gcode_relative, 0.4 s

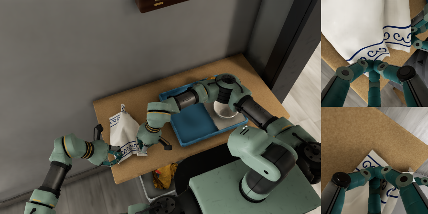R 372 208 44, 0 34 -94, 0 94 34, 0, tips 0 -6 146, 5 3 147, -5 3 147. L 375 313 46, 0 -58 -82, 0 -82 58, 0, tips 0 5 146, 5 -4 147, -5 -3 147. Base. Camera -74 246 1006, 53 -15 -84, -35 -94 -5

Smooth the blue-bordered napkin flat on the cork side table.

T1 G91 G1 X-0.4 Y0.9 Z-3.5 A0.0 B0.0 C0.0 S47.2
T2 G91 G1 X-0.7 Y-0.2 Z-6.6 A0.0 B0.0 C0.0 S48.6
